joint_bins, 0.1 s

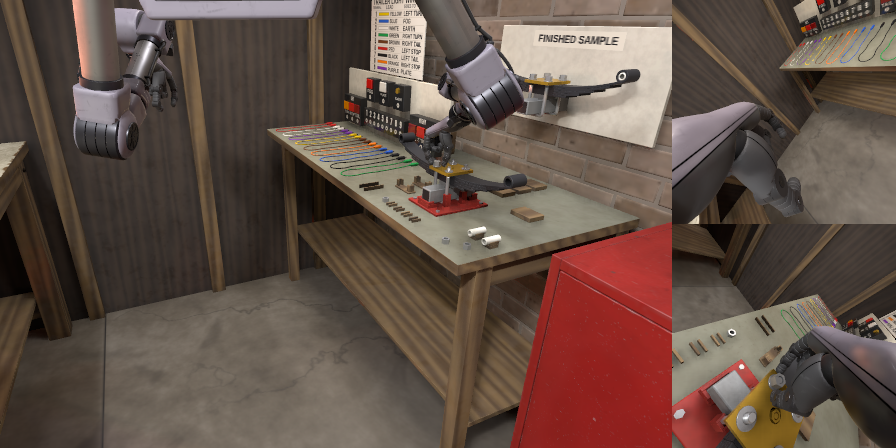R joints -1 36 92 57 -58 -48, 466 -438 984, 10 -10 -99, 77 64 1, 12, tips 14 28 124, 22 65 125, 5 44 73, -11 40 65, -27 37 58. L joints 1 10 129 8 -92 6, 441 299 1143, 0 0 -100, -100 1 0, 38, tips 15 -10 115, 24 -82 117, 5 -43 74, -11 -40 66, -27 -38 59. Torso joints 758. Base. Camera -770 -140 1353, 91 -1 -41, -1 -100 -1

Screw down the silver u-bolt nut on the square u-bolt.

148 125 105 139 95 79 22 128 130 128 128 126 128 128 128 128 128 128 128 128 128 128 128 128 128 128 128 128 100 128 128 128 128 128 128 128 128 128 128 128 128 128 128 128 128 128 128 128
